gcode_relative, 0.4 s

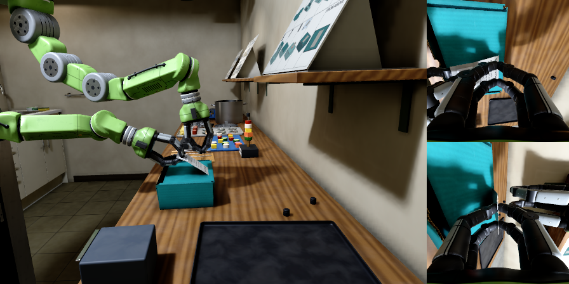R 623 206 135, 83 38 -41, 38 17 91, 0, tips 18 -5 145, 18 6 146, -18 6 146, -18 -5 145. L 679 252 151, 16 7 -98, 90 40 17, 0, tips 18 4 146, 18 -6 147, -18 -6 146, -18 3 146. Base. Camera 1040 -555 361, -36 91 -21, 93 36 -3

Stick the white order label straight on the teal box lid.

T1 G91 G1 X-7.8 Y-3.1 Z-17.3 A-0.6 B1.3 C-0.1 S0.0
T2 G91 G1 X5.6 Y-14.4 Z-32.4 A0.1 B0.1 C0.1 S0.0
